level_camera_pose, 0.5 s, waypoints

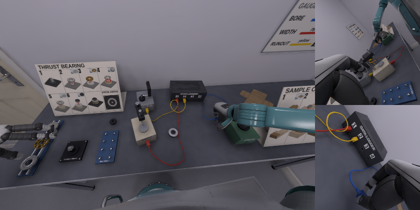R 312 455 309, 24 97 7, -11 -4 99, 2, tips 17 35 124, 16 59 125, 6 45 62. L -373 323 119, 30 94 17, -82 34 -45, 96, tips 15 12 123, 21 -106 124, 4 -106 125. Base. Camera 542, 0 75 66, 100 0 0
R578614327524597507489496599002t500500500i500500500m500500500 L407581280530594517418534455096t500500500i500500500m500500500 B500500500

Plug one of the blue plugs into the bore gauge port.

R579615318519597515452495588000t502527489i505473487
